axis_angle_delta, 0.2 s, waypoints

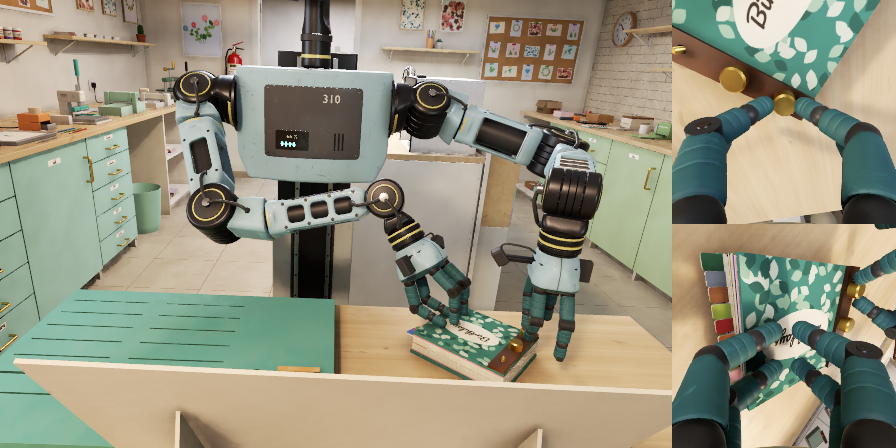R 395 248 53, 39 51 -77, 47 61 64, 7, tips 19 -9 129, 19 14 131, -19 14 131, -19 -9 129. L 441 378 61, -1 0 -100, -97 26 1, 16, tips 18 16 131, 19 -16 131, -19 -56 131, -19 56 131. Base. Camera 1062 39 441, -94 2 -33, 0 100 4

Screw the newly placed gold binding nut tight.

right position: 0.1 0.0 -0.3; rotation: 0.63 -0.75 -0.18 0.3; gripper: 1.2; thumb: 0.0 -0.6 0.2; index: 0.0 -0.1 0.0; middle: 0.0 0.0 0.0; ring: 0.0 -0.5 0.2
left position: 0.1 0.0 0.0; rotation: 0.07 0.05 1.00 0.7; gripper: 2.6; thumb: 0.0 0.5 -0.1; index: 0.0 -0.5 -0.1; middle: 0.0 0.0 0.0; ring: 0.0 0.1 0.0
base: 0.0 0.0 0.0
